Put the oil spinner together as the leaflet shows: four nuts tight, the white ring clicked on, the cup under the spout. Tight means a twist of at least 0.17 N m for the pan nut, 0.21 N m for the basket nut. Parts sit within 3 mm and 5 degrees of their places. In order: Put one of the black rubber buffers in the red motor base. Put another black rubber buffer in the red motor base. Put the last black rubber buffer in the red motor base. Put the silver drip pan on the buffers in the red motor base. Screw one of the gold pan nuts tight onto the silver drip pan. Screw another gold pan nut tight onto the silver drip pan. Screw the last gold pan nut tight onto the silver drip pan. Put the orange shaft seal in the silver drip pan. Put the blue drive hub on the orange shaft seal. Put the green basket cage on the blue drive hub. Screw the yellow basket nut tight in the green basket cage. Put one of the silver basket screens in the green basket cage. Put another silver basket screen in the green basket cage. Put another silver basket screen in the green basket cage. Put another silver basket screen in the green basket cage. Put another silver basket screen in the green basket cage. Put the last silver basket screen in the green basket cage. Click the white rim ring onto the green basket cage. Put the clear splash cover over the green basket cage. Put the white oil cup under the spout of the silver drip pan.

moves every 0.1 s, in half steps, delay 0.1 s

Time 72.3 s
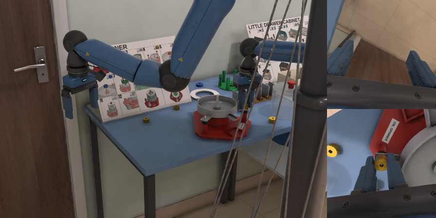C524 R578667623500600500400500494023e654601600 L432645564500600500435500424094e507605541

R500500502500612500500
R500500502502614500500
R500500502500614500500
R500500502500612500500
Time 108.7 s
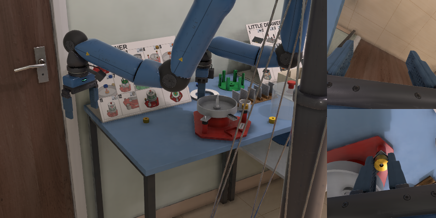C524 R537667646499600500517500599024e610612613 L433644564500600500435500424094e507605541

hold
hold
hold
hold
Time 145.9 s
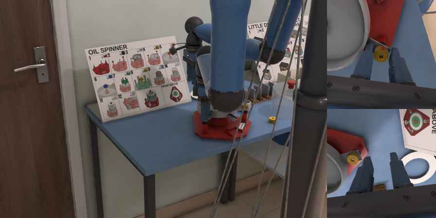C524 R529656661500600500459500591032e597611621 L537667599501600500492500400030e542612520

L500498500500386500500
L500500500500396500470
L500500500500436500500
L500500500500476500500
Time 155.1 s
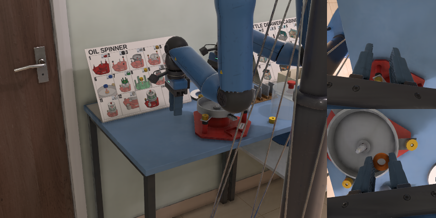C524 R550652632484598488438499579027e628610603 L510656587500600500468500595032e548611518

R505492454500488498500
R502496477500494498500
hold
hold
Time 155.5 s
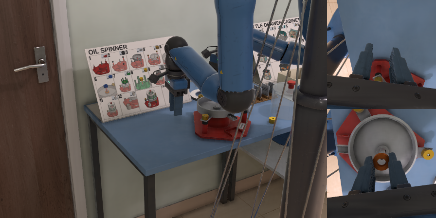C524 R551650623487598488432500574027e632609606 L510656587500600500468500595032e548611518

R500514500
R500532500
R500546498502500500500
R500552498
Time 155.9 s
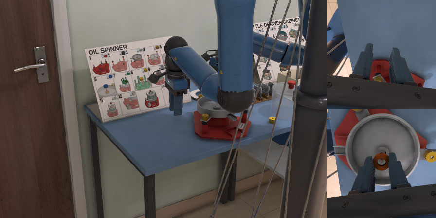C524 R551655623488599488432501574027e633609606 L510656587500600500468500595032e548611518

R500544500
R500530500
R500522500
R500518500
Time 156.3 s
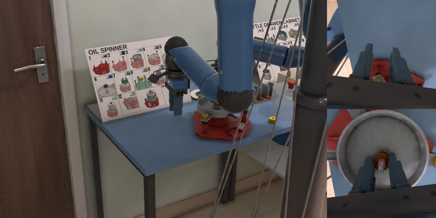C524 R551664623488599488432500574027e634609606 L510656587500600500468500595032e548611518

R500510500
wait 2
R500500500500500500514
R500500500500500500511
hold
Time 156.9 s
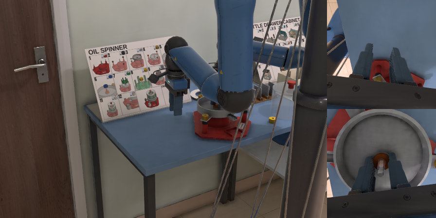C524 R551666623488599489432500574027e634609605 L510656587500600500468500595032e548611518

hold
hold
hold
R500492500
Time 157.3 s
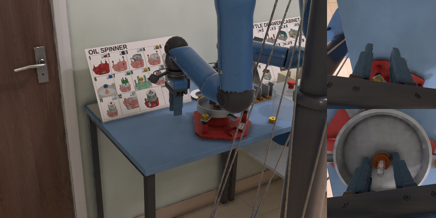C524 R551666623488599489432500574038e634609606 L510656587500600500468500595032e548611518

R502478500
R507466515502496498500
R514462538503490495500
R516466570507484495509
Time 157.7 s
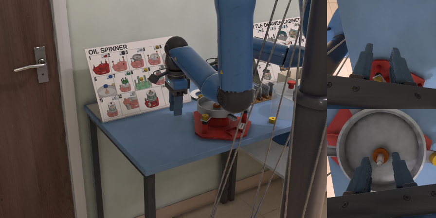C524 R552660625489599489431500572038e634609605 L510656587500600500468500595032e548611518

R510478602509478492500
R502494622509476492500
R496508631511476492500
R491518630513476491500
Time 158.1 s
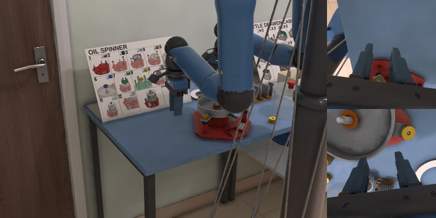C524 R553657648495600493420500560047e623611605 L510656587500600500468500595032e548611518

R489524629513478491500
R487528627511478494500
R485532627511478496500
R482534626511480496500
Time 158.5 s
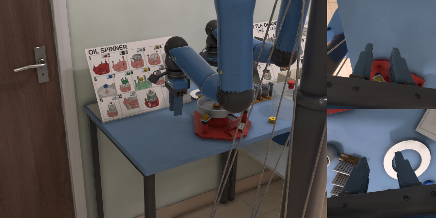C524 R551663676501600500411500545047e607612616 L510656587500600500468500595032e548611518

R480536624513480495500
R480536624513480495500
R480538624511480496500
R479536618512480498500
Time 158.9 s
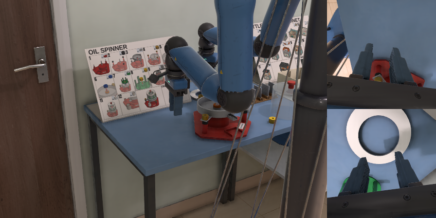C524 R547671703503600509405501532047e595609632 L510656587500600500468500595032e548611518

R481532608512482498500
R484526585510486498500
R491516557508492500500
R494508530504494501500
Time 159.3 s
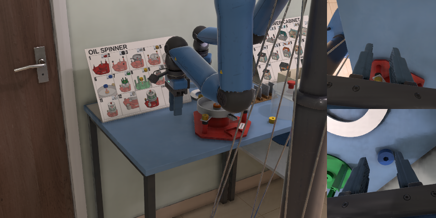C524 R543677724504599515402501520047e585600650 L509656587500600500468500595032e548611518

hold
R498500502
hold
R500500500
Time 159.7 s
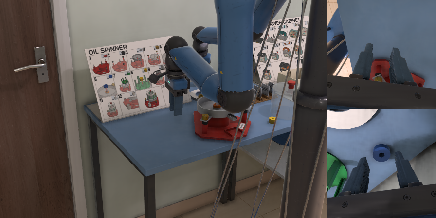C524 R542678726503599517402500518047e584598653 L510656587500600500468500595032e548611518

R500508500
R500520500
R500528500
R500530500
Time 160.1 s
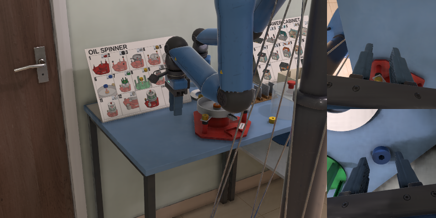C524 R542681726503599517402500519047e583597654 L510656587500600500468500595032e548611518

R500522500
R500510500
hold
hold
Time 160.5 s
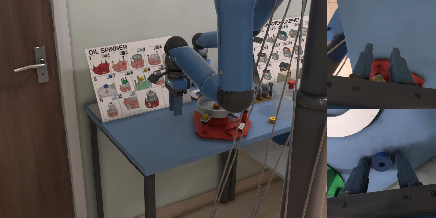C524 R542685726503599517402500518047e582596656 L510656587500600500468500595032e548611518

R500500498500500500460
R500500498500500500460
R500500500500500500460
hold
R500498500500500500460
R500498500500500500469
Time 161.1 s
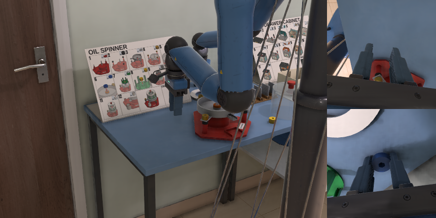C524 R542685726503599517402500518031e582596656 L510656587500600500468500595032e548611518

hold
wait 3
R501488496
R502474489
R503466465500494500500
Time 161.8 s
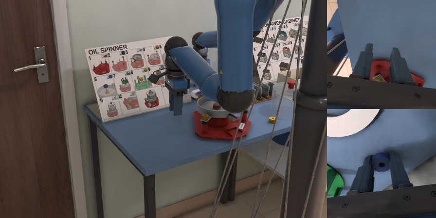C524 R542684726503599517402500518031e583596655 L509656587500600500468500595032e548611518

R504460436500486500500
R506458405500482500500
R508456388500478500500
R509458380500476500500
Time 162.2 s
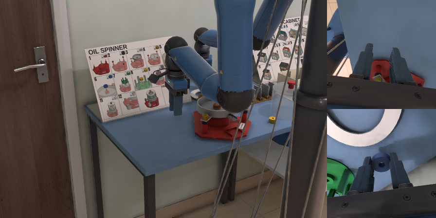C524 R543674710501598518400500508031e594608635 L510656587500600500468500595032e548611518

R508460378500476498500
R510462378500476498500
R510464378498476500500
R508466378498476500500
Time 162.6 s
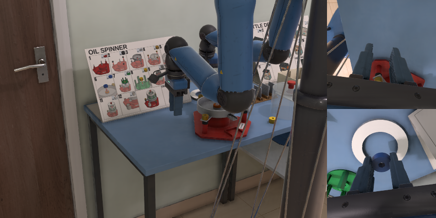C524 R545666687499598518400500492031e603611620 L510656587500600500468500595032e548611518

R508466378498476498500
R510466376498476498500
R510468376498476500500
R510470376498476500500
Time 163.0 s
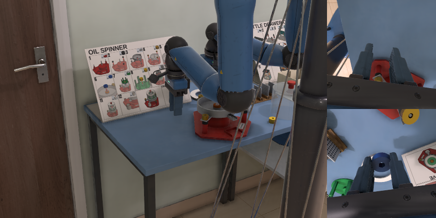C524 R547658660496598518403501474031e618612609 L510656587500600500468500595032e548611518

R510472378498474500500
R510474386498476500500
R509478400498480498500
R506486427498486498500
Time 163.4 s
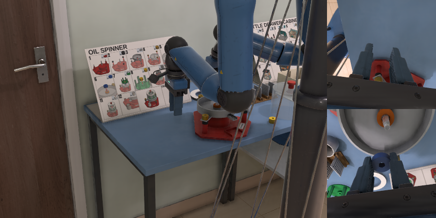C524 R549652634492598517410500457031e631610609 L510656587500600500468500595032e548611518

R503492455498492500500
R502496479498496500500
R501500494
hold
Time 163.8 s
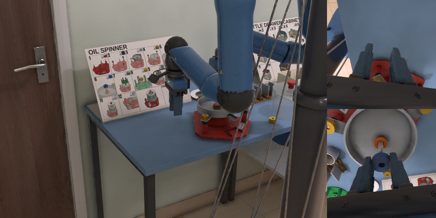C524 R551649623491598515413500451031e634609612 L510656587500600500468500595032e548611518

hold
R500514498498500498500
R500530498
R500534500
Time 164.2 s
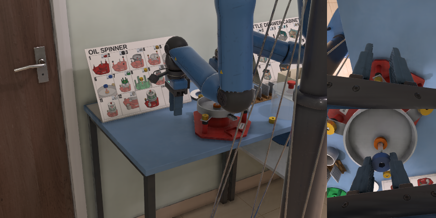C524 R551651623492599514413500450031e633609612 L510656587500600500468500595032e548611518

R502532500
R502528500498500500500
R502526500
R500528498
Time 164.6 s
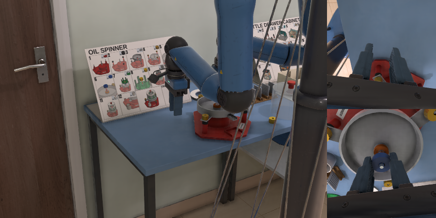C524 R551658623492599514413500450031e635609612 L510656587500600500468500595032e548611518

R500528498
R500518498
hold
hold
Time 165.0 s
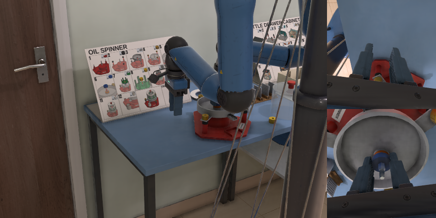C524 R551663623492599514413500450031e635609612 L510656587500600500468500595032e548611518

R500500498500500500514
R500500498500500500509
hold
hold
R500500500
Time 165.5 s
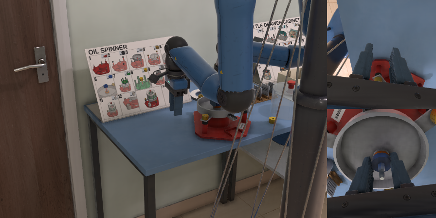C524 R551664623492599514413500451040e635609612 L510656587500600500468500595032e548611518

hold
R500496500
R500484500
R501472504
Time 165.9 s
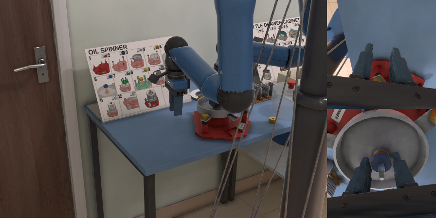C524 R551663622492599514413500450040e635609612 L510656587500600500468500595032e548611518

R496470519500508500500
R492474540500516498505
R499482576498528498500
R513490606496538499500
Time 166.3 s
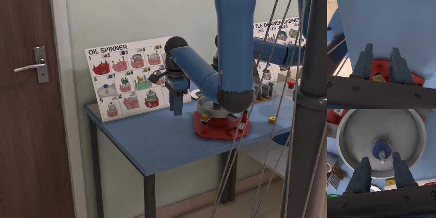C524 R550657627493599514410500456040e632610610 L510656587500600500468500595032e548611518

R524496622496542499500
R532502628497544496500
R538506629496544499500
R542508628496544499500
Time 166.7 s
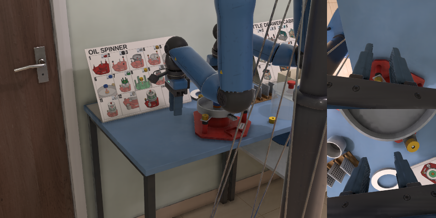C524 R554656652498599511401500485045e623611606 L510656587500600500468500595032e548611518

R543512626498544498500
R543514626496544499500
R545516626496542501500
R547516625496542501500
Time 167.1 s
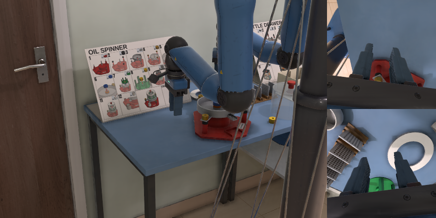C524 R565659684501600505403500522045e608612617 L509656587500600500468500595032e548611518

R547518623496542501500
R545518622496542501500
R543518616498538500500
R539516602498534500500
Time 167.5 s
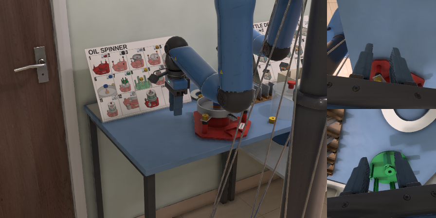C524 R574663707501600501412500548045e603610632 L510656587500600500468500595032e548611518

R527512574498526502500
R515506544500516502500
R506502519
R501500506
